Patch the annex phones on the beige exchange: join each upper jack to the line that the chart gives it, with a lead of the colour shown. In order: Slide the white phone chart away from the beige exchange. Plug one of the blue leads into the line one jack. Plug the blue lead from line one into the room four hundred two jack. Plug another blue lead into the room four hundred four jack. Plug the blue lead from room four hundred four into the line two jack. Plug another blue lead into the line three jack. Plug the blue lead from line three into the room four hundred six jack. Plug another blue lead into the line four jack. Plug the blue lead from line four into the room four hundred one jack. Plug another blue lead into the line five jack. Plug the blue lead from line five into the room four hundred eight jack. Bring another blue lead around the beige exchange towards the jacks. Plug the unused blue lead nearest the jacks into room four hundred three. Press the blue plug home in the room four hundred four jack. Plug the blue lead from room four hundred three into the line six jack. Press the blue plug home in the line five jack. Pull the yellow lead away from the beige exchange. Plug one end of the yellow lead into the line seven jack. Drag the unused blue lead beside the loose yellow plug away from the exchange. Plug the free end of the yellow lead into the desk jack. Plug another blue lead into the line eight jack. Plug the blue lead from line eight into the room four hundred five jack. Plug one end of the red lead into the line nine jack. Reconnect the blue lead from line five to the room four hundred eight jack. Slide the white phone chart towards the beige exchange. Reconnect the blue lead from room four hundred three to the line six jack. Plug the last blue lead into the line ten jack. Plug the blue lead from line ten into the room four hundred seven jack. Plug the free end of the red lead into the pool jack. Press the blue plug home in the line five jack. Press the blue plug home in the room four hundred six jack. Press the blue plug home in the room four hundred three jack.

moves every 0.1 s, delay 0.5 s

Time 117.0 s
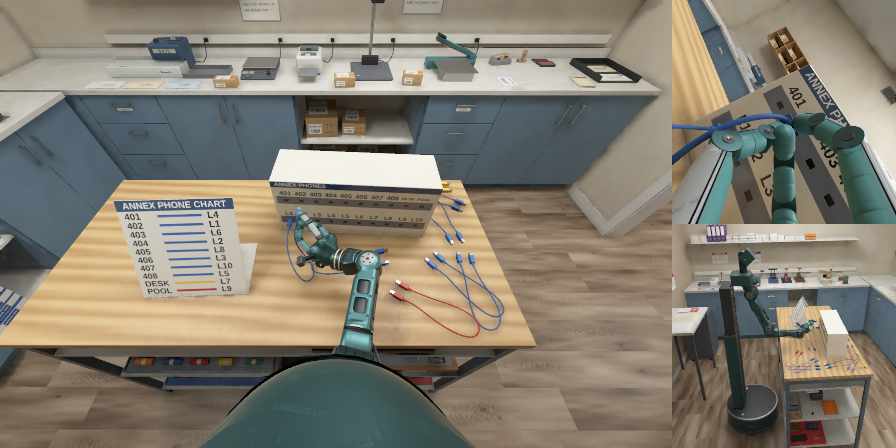C551 R475650376439477576572443540008t500494651i516509655m510494633e509646274 E500550

hold
hold
hold
hold
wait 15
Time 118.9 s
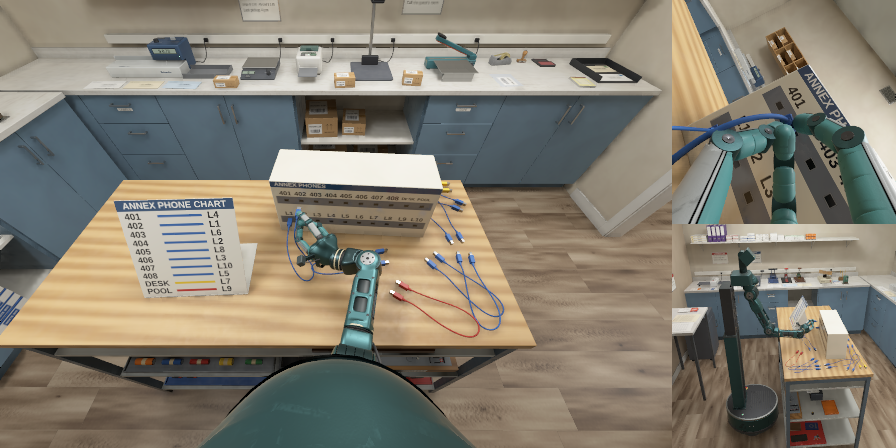C551 R475650376439477576572443540008t500494651i516510655m510494633e509646275 E500550

hold
hold
hold
hold
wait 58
